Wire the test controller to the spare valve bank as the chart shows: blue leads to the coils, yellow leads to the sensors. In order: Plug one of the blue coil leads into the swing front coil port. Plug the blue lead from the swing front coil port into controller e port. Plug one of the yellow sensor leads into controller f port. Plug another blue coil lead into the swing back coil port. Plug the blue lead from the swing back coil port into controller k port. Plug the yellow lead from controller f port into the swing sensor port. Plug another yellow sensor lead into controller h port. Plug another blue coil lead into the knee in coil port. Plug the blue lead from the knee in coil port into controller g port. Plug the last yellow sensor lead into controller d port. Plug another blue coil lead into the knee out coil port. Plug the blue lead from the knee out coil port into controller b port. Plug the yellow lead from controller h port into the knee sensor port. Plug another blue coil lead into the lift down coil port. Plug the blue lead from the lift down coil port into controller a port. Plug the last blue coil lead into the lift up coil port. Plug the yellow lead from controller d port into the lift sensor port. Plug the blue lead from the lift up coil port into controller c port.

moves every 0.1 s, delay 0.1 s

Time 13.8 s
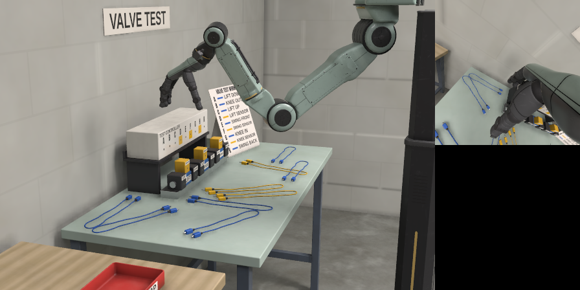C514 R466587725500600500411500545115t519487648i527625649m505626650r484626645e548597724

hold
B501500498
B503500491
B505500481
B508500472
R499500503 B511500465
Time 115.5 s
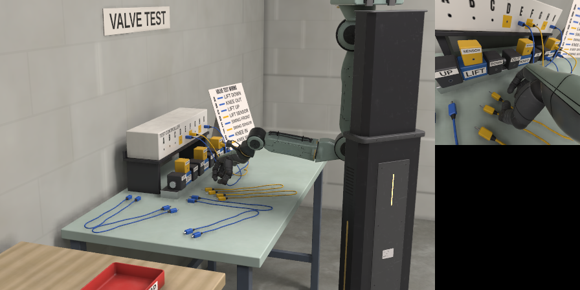C514 R496682803461591484463500593011t522535628i524578630m508552589r487548580e617635767

R500505500503501493500
R499509500504500491500
R499511501504500491500
R500512501503500493500
R500512500501500496500
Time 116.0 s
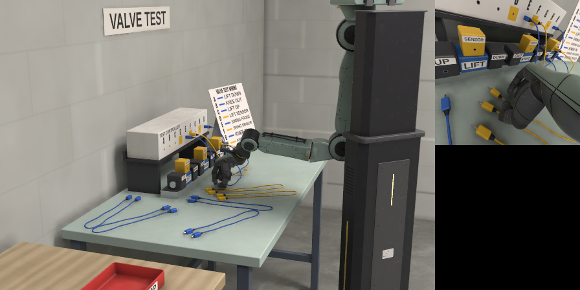C514 R496686804473596490464500593011t522535628i524578630m508552589r487548580e612635768

R500510500500500498500
R498507499
R494504499
R491501499
R489501499500500502500
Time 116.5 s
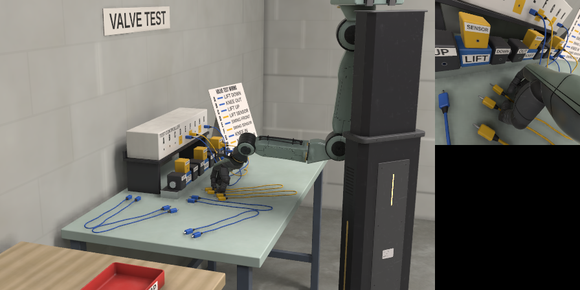C514 R494691803476597490464500593011t522535628i524578630m508552589r487548580e608635768

R489500498499500504500
R491501498497500507500
R492502499496500509500
R495502500497500509500t500500501
R497503500497500507500
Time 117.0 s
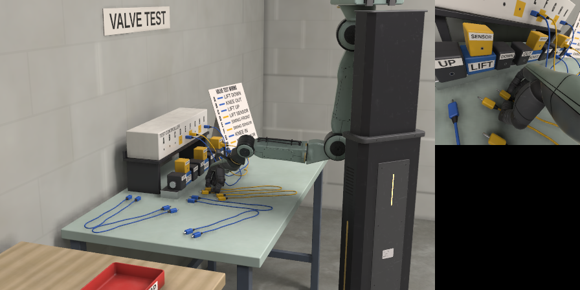C514 R488691803465593486464500593011t522535628i524577630m508552589r487548580e607635768

hold
R499503500500501501500
Ri499500500
hold
hold
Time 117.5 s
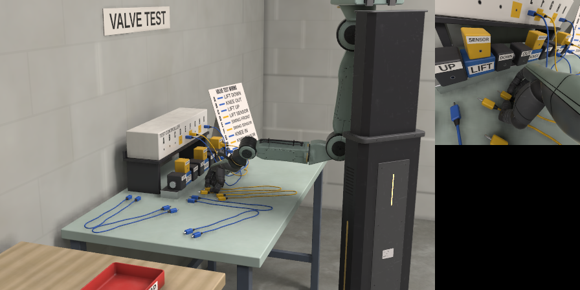C514 R488691802461591485464500593010t522536628i523577630m508552589r487548580e609635768

Rt500502501i500497501
Rt500504500i501495500
hold
Ri501495500
Ri500495500
Rt499502501
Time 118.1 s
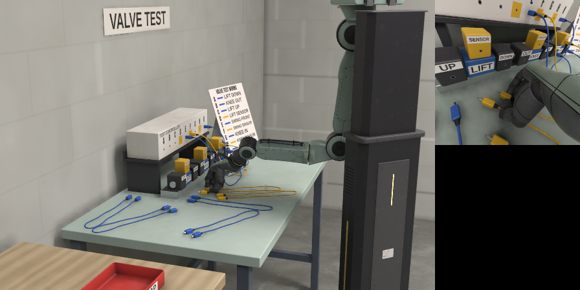C514 R488691802461591485464500593004t523539628i524571630m508552589r487548580e609635768

Rt499501500i500497499
Rt501509496i502490495m500500497r500500497
Rt501516492i503484491m500499496r500500496
Rt502518491i504483490m500500496
Rm500500496r500500497
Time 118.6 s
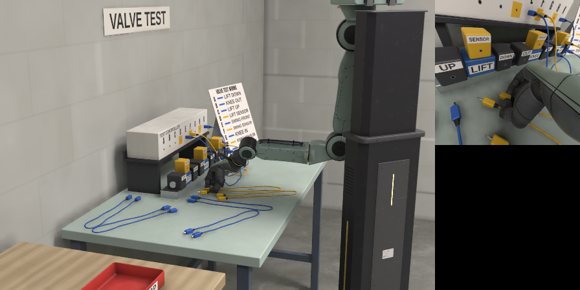C514 R488691802461591485464500593001t523540627i525568630m508552586r487548576e609635768

Rm500500496r500500497
Ri504482490m500500496r500500497
Rm500500496r500501497
Rt502518491m500500496r500501497
hold
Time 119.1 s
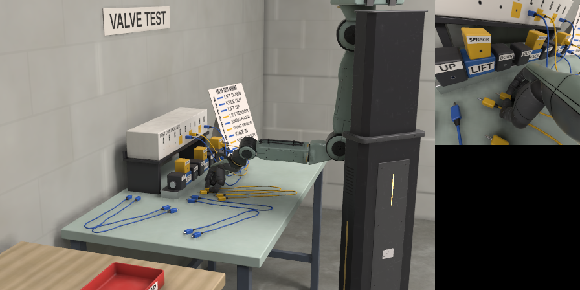C514 R488691802461591485464500593001t523540628i524568631m508552580r487549572e609635768

Rt502519491i504482489m500501497r500501497
R500496500500500500500
R500485500
R500465500500502502500t502517492i503483490m500501499r500502498
R502445499500505505500t502513494i503486492m500501499
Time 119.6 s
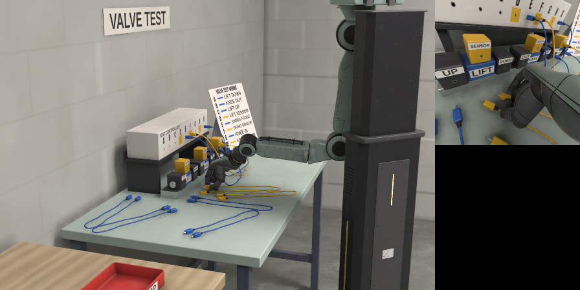C514 R488686802460590485465500594001t522541628i524569631m508553576r487550568e609635768

R502433498500507507500t502509496i501489494m500501499
R502428497500508509500t502511495i500488493
R501427497500509510500t503513494i502486492
R500427497501510511500t503516493i503484491
R500427497501510511500t503517492i502483489
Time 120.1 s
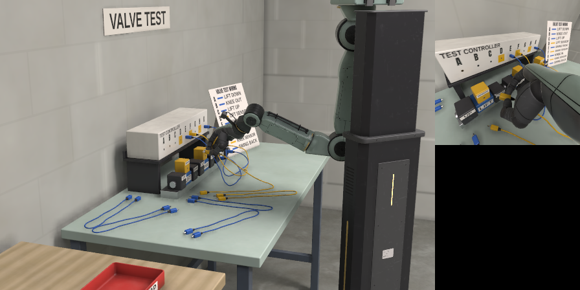C514 R488647802444583493480495598001t522541628i528568631m508554575r487552567e610635768

R501427496502510511500t503519490i500482488
R501426496502510510500m500500501
R500426497502509510500
R499427497503509510500i504481487
R500427496504509510500
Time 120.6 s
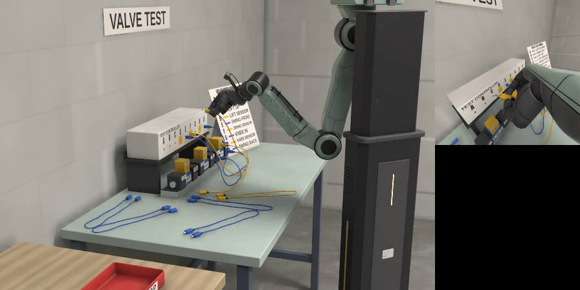C514 R488606800428569508500488599001t520541628i524568632m508554576r487552567e596633767

R501426496504509510500
R501426496504509510500
R500426496505509510500
R500426497505508509500
R501429498504507508500
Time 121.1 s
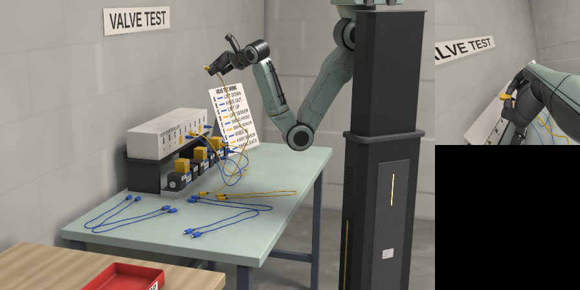C514 R488565799420554526519482596001t520541628i525568632m508554576r487552567e569623761

R502433499503506506500
R504440503503505504500
R506449507502505502500t505517492i504482488
R508459512502505501500t505517491
R510467517502506500500t504514493i503485490m500500499
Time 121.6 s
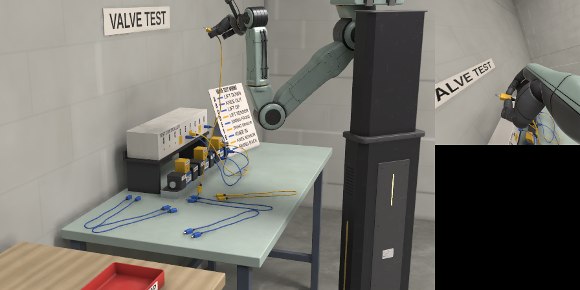C514 R490531801419546537531479593001t520541628i524568632m508554576r487552567e542602754

R514477522502507499500t503510496i502489493m500500498
R517487527502508499500t502508497i500490494m500500499
R520493531501510498500
R524497535501511498500m500500501
R526500539502512497500t502510496
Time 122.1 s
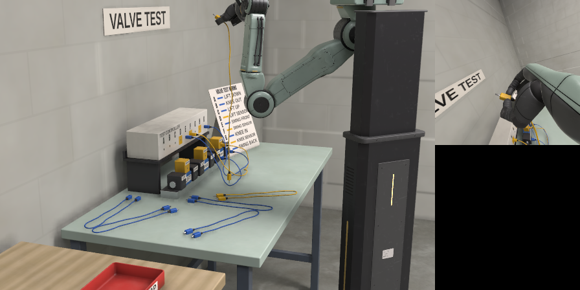C514 R500522816428547550544476586002t521540629i524568632m508554575r487552567e534592760

R530500544503513497500t502509496
R534500549502514497500t502510496
R537500552502515496500
R539500554503516495500t502512495i503488493
R540500555503516496500t502514493i503486491
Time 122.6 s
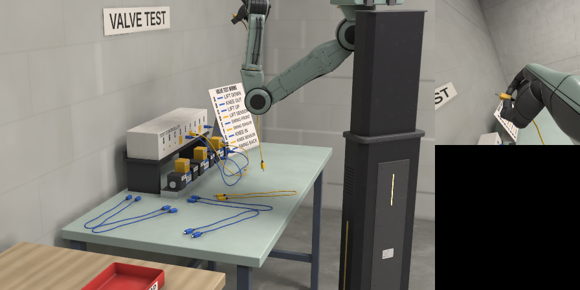C514 R519522843447549569563469571002t521541629i524568632m508554575r487552567e535593779

R539499552502514496500t503516492i503484490
R536499548502513496500t503517491i503483489
R532499543502512496500t503519490i504481487
R529500539502511497500
R528502535502509498500
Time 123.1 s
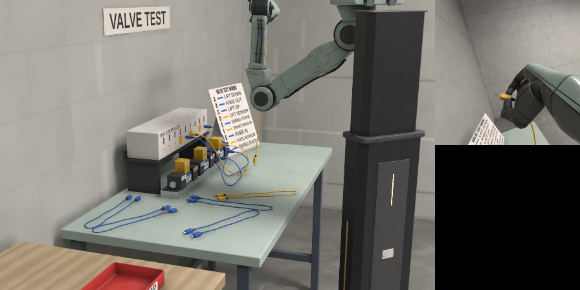C514 R540522871469550581576461552001t520541628i525568632m508554575r487552567e543595802

R528505533501508497500
R531510531501507498500
R533515529500506499500t503517492i503483489
R536522527499505499500t503519490i503481487
R538530525498504499500
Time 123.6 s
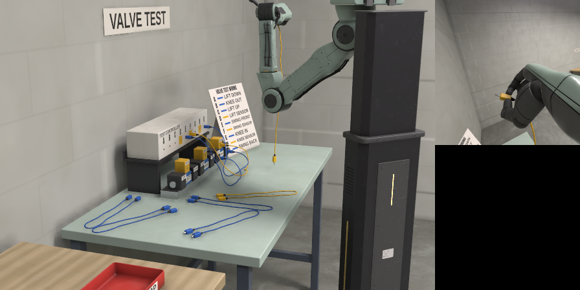C514 R558528889482550585581458542001t520541628i524568632m508554575r487552567e556599816

R538539523496503499500
R538548521493502500500
R540552519491501501500
R543552519490500500500
R540555518491500500500
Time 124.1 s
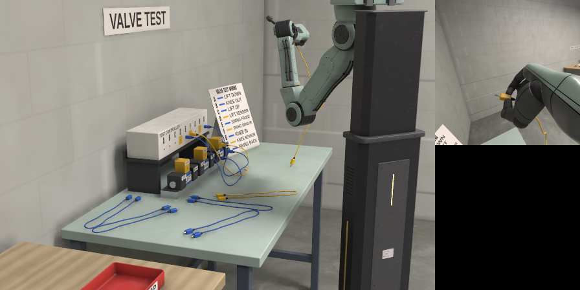C514 R580554901485560579582463543001t520541628i525568632m508554575r487552567e579614818

R531561516494500500500
R511564510495499500500
R485563501495497500500
R461556494495495499500
R445545490493492499500t503517491i503482488
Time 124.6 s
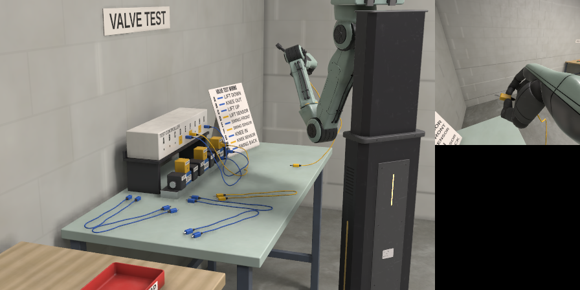C514 R586588906483569570580469551001t520541628i525568632m508554575r487552567e598627802

R438535487492491499500t503514493i503485490
R436530486491490499500t503516492i503483489
R435529485491489499500t503518491i503482488
R435529484492489499500t504519490i504481487
R435530485493489499500
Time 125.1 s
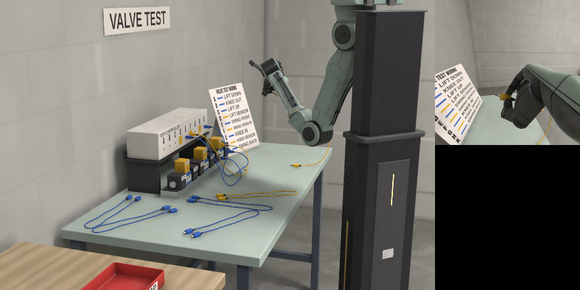C514 R551608898473579556569476568001t520541628i525568632m508554575r487552567e592628795

R436532486493489499500
R438534487492489499500
R440537488492488499500
R442541491492487499500
R444544494490487499500
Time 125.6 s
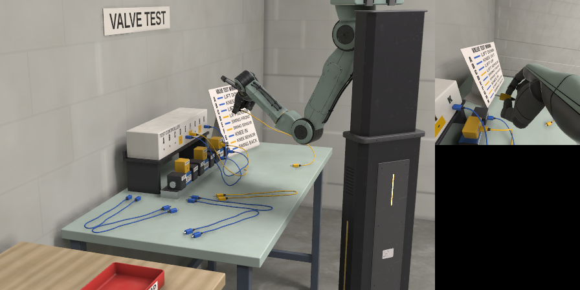C514 R516628890466586538553484583001t520541628i525568632m508554575r487552567e583626794

R448542499490488500500
R453536505492490500500
R463526508495493500500
R474513508498496501500
R485504505
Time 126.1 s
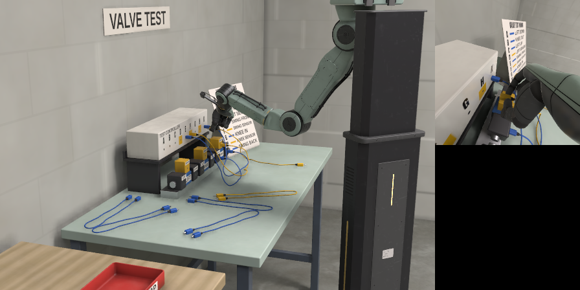C514 R490648890463591519538496593001t520541628i525568632m508554575r487552567e572619799

R494500503
Rt503517492i503482489
Rt502513494i502486491m500500499
Rt502508496i502490494
R500499500i502490494
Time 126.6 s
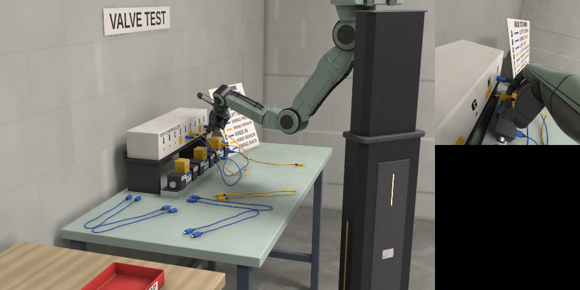C514 R488649891462591519537496593001t520541628i524568632m508554575r487552567e570617801

hold
R500499500499500500500m500500501
R500500500
hold
hold
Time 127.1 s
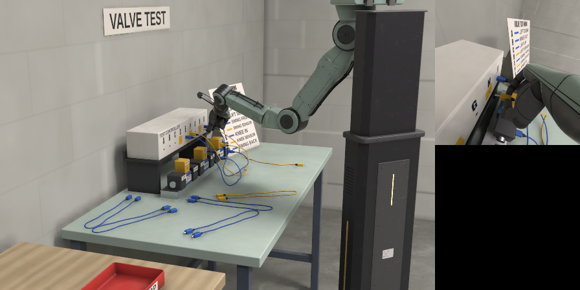C514 R488649891462591518537497593002t520540628i524568631m508554575r487552567e570617801

R499499500500501500500
R495499501501505500500
R492499503501508501500
R491499503500506501500
R493500502
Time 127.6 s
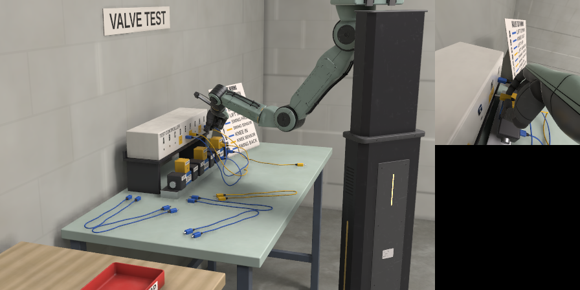C514 R485648892463590522544497590002t520540628i524568631m508554575r487552567e567615802

R494500502
R494500502
hold
Rt501510496i502489494
Rt502512495i503488492
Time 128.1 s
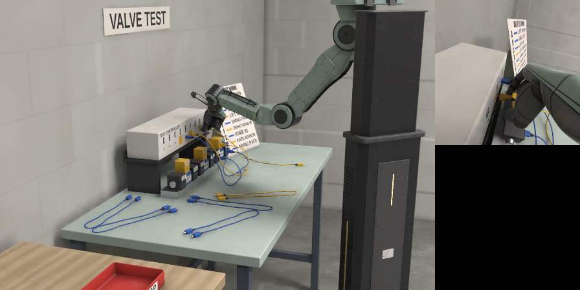C514 R483649893463590522545497589002t520541628i524568631m508554575r487552567e564612803

Rt502513494i503486491
Rt503515493i503484490
Rt503517492i503483489
Rt503515493i503484490
R499500500t504517492i504482489
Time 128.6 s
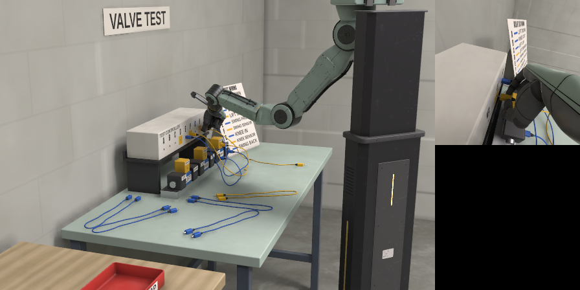C514 R483648893463590522545497589001t519541628i524568631m508554575r487552567e564612803

Rt504519491i504481487
R497500500500501500500
R496500500501502501500
R494500501t504518491
R492500501500501500500
R491498501
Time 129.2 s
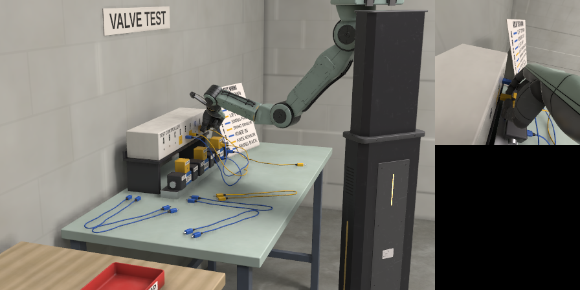C514 R481649894463590523547497588001t519542628i525568632m508554575r487552567e563612803

R490498500
R490500500
R491502500
R492501502
R495501503
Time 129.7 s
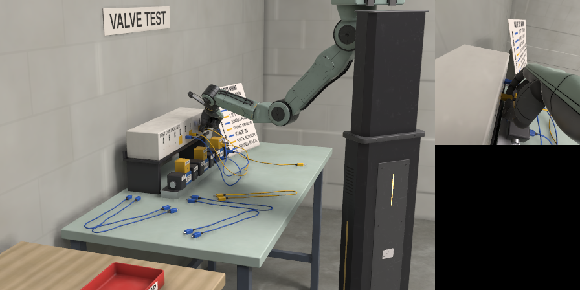C514 R480648894463590523548497588000t518542628i525569632m508554575r487552567e561610804

R496499503
R495498503
R494497502
R493497500
R492498501
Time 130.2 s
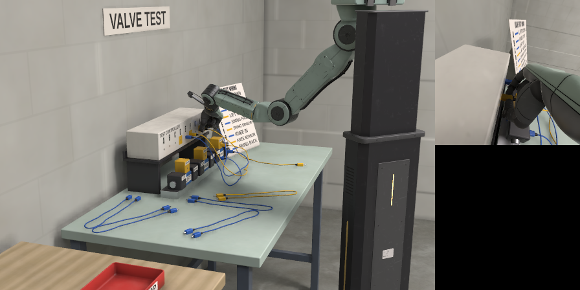C514 R480648894463590523547497588000t517542628i525569632m508554575r487552567e560610805

R492499501
R492500501
hold
hold
R497500501t504509496i501489494
R501500500t501500500i500499500
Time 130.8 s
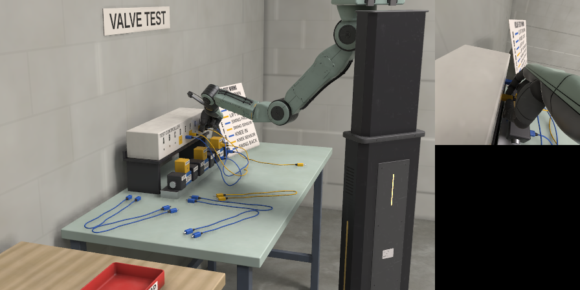C514 R479648894463590523548497588000t517542628i525569632m508554575r487552567e560609805

R502501500t500499500i500501500
hold
R502498499t500499500i500501500
R503496498t500499500i500501500
R505491496t500495501i500505499m500500501r500500501
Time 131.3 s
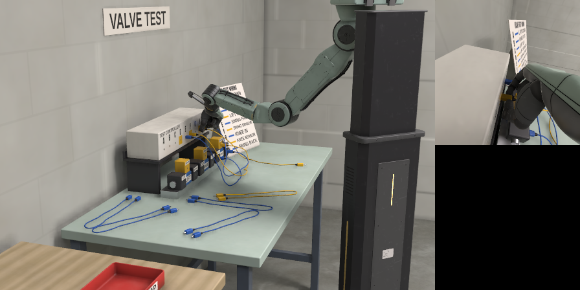C514 R480648894463590523547497588003t517540628i525571632m508554575r487552567e561610804

R507486494t503495500i500507498m500499506r500498505
R508485492t504497501i499505499m500499507r500496508
R509487492t504500500i499501499m500500507r500497508
R509490494t502501500i499499500m500500507r500499507
R507494496m500499506
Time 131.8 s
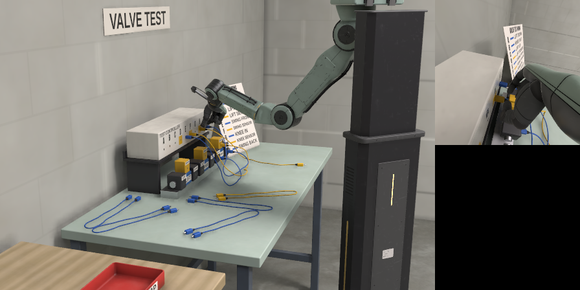C514 R484641890463590523547497588010t521536629i524577631m508553583r487548575e564613802

R504498498t501501500i500499500m500499504r500500503
hold
R500500500m500500501
hold
hold
R504495495
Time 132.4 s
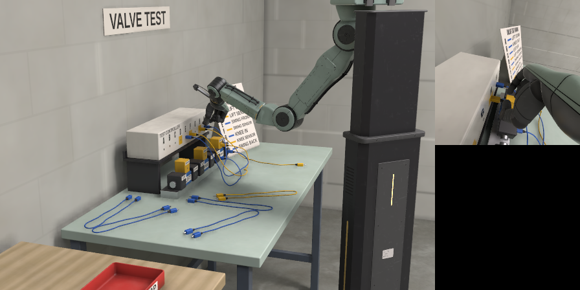C514 R486640889463590523547497588008t522537628i524576631m508552589r487548580e565614801

R508490487
R509494470500499500500
R507503455499498499500
R504511446
R500517442499499500500
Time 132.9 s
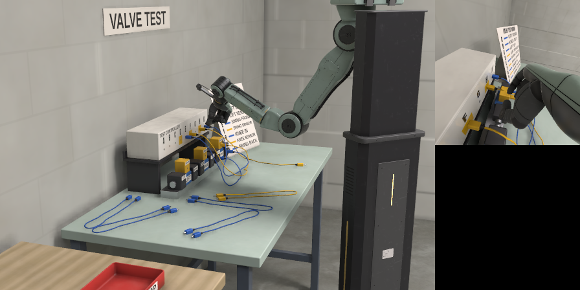C514 R489638874463590522546497589008t522537628i524576631m508552589r487548580e569619794

R498522441499498500500
R498523441499498499500
R497523441499498499500
R496523442499498500500
R495523442499498500500
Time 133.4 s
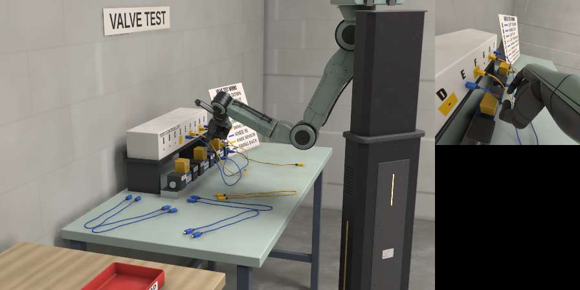C514 R488650841462590521543497590008t522537628i524576630m508552589r487548580e578627779

R495522442499498499500
R495522441498497499500
R495521441
R496521441499498500500
R496520440499497500500
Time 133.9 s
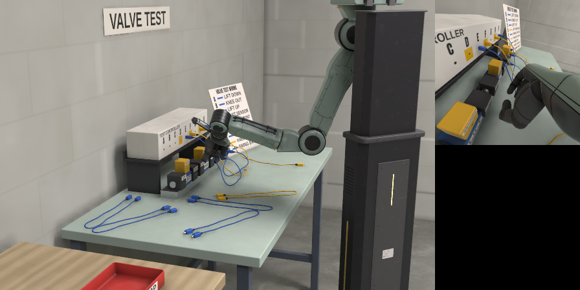C514 R485662809462591519540498592008t522537628i524576630m508552589r487548580e582629768

R495518440498497500500
R495518441498497500500
R494519442
R493521445498498499500
R492522455498497499500
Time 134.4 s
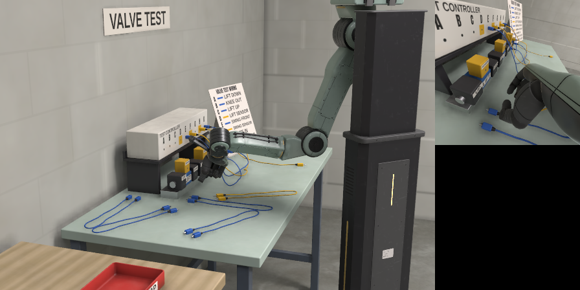C514 R482672776461591516536499593008t522537628i524576630m508552589r487548580e581628759

R492522468
R493518482
R495513493499499500500
R497507498
hold
